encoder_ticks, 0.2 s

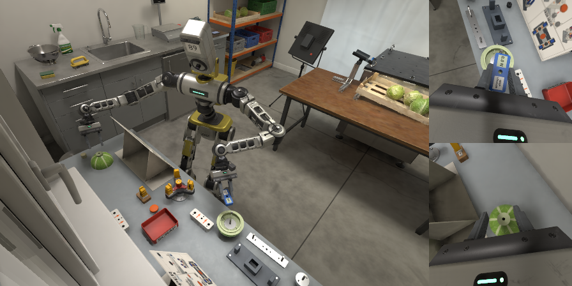R joints 30 54 -6 63 -92 84 -70, 505 -458 138, 40 52 -75, 80 -61 0, 54. L joints 71 59 -80 108 -142 88 92, 520 358 178, 49 44 -76, 67 -74 0, 32. Torso joints 392. Base. Camera 1145 547 1041, -70 -29 -65, -42 91 4
2389,2666,1979,2770,1004,3008,1255,54,2854,2720,1142,3272,432,3046,3094,32,392,0,0,2048

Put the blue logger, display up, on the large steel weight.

2386,2664,1978,2767,1003,3004,1251,54,2853,2727,1139,3278,432,3044,3097,0,392,0,0,2048
